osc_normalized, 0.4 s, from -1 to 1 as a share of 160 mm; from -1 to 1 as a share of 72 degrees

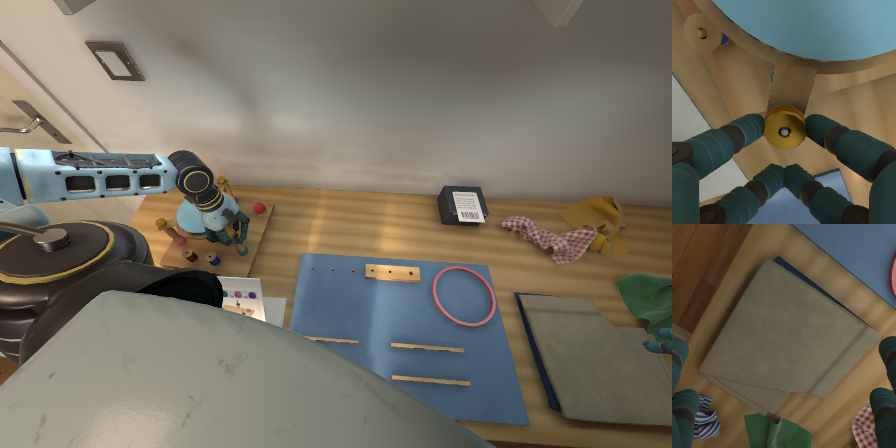R 378 -439 282, 0 0 -100, 50 87 0, 112, tips 19 -66 131, 19 66 131, -19 66 131, -19 -66 131. L 279 423 139, 0 -9 -100, 100 1 0, 21, tips 18 19 131, 19 -19 131, -19 -6 130, -19 6 131. Base. Head 29 57. Camera 113 34 714, 47 26 -84, 48 -88 0

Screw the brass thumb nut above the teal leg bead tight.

[0.000, 0.000, 0.000, 0.000, 0.000, 0.000, -1.00, 0.000, 0.000, 0.000, 0.000, 0.000, 0.000, 0.000, 0.000, 0.000, 0.000, 0.000, 0.000, -0.004, -0.005, 0.000, 0.000, 0.001, -0.027, 0.40, 0.000, 0.085, 0.016, 0.000, -0.111, 0.025, 0.000, -0.179, 0.035, 0.000, 0.172, 0.035, 0.000, 0.000, 0.000, 0.000, 0.000]
